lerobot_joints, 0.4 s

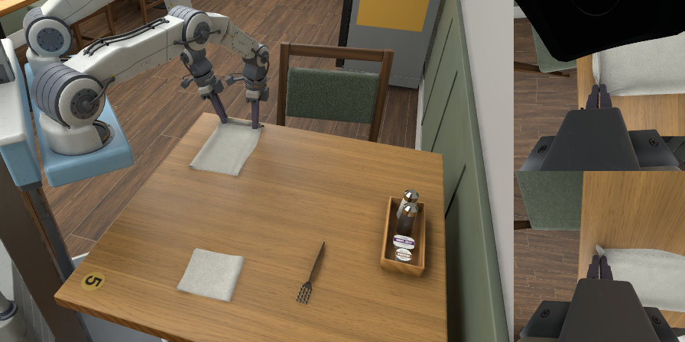R joints -24 77 50 0 53 66, 809 52 13, 0 0 -100, -67 -74 1, 3. L joints 0 56 113 114 16 -154, 729 124 16, 28 -25 -93, -66 -75 0, 3. Torso joints 717. Camera 270 -1018 778, 35 69 -63, 89 -45 0
{"right_j1.pos": -24.2, "right_j2.pos": 77.1, "right_j3.pos": 50.4, "right_j4.pos": -0.1, "right_j5.pos": 52.8, "right_j6.pos": 66.1, "right_grip.pos": 4, "left_j1.pos": 0.1, "left_j2.pos": 56.2, "left_j3.pos": 113.4, "left_j4.pos": 113.8, "left_j5.pos": 16.1, "left_j6.pos": -154.2, "left_grip.pos": 4, "t1.pos": 717.2}

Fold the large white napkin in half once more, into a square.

{"right_j1.pos": -23.1, "right_j2.pos": 66.3, "right_j3.pos": 64.7, "right_j4.pos": -0.5, "right_j5.pos": 49.6, "right_j6.pos": 65.3, "right_grip.pos": 2, "left_j1.pos": -2.5, "left_j2.pos": 48.0, "left_j3.pos": 119.8, "left_j4.pos": 109.9, "left_j5.pos": 15.1, "left_j6.pos": -147.4, "left_grip.pos": 0, "t1.pos": 717.2}
